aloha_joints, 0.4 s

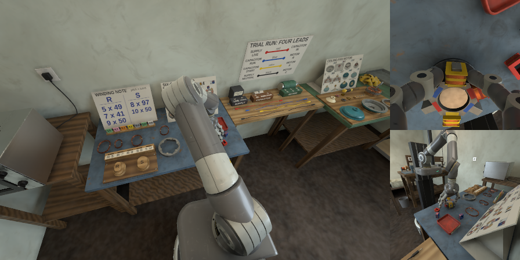R joints -23 55 -41 97 28 55 64, 621 -76 64, -4 -3 -100, -44 -90 5, 31, tips 0 -28 175, 30 94 177, 0 26 178, -30 94 177. Torso joints 805. Base. Camera 16 141 870, 63 -13 -77, -20 -98 0
[-0.400, 0.956, -0.711, 1.690, 0.495, 0.963, 1.122, 0.20, 0.000, -0.028, 0.175, 0.030, 0.094, 0.177, 0.000, 0.026, 0.178, -0.030, 0.094, 0.177, 0.805, 0.000, 0.000, 0.000]

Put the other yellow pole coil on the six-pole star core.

[-0.396, 0.898, -0.714, 1.725, 0.483, 0.959, 1.082, 0.21, 0.000, -0.028, 0.175, 0.030, 0.094, 0.177, 0.000, 0.027, 0.178, -0.030, 0.094, 0.177, 0.805, 0.000, 0.000, 0.000]
